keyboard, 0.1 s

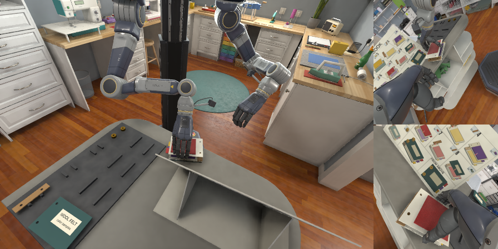R 36 551 451, 0 100 0, -6 0 -100, 96, tips 15 -11 123, 21 100 125, 4 100 126, -12 101 121, -28 93 108. L 282 494 571, 0 100 0, 83 0 56, 41, tips 15 -19 124, 21 -75 125, 4 -74 125, -12 -75 121, -28 -76 109. Base. Camera 597, 5 69 73, 100 -7 0

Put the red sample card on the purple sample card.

R> f2 x15 L> x1
